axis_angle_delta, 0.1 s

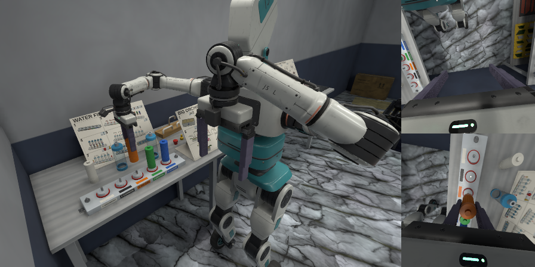R 438 -365 1007, 0 0 -100, 0 -100 0, 41. L 406 170 1186, 0 0 -100, 0 100 0, 128. Base. Camera 739 470 1516, -58 -66 -48, -74 67 -2

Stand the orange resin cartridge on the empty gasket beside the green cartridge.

right position: -0.1 0.1 -3.1; rotation: -0.43 -0.90 0.06 0.2; gripper: 3.1
left position: 0.0 0.0 0.0
base: 0.0 0.0 0.0
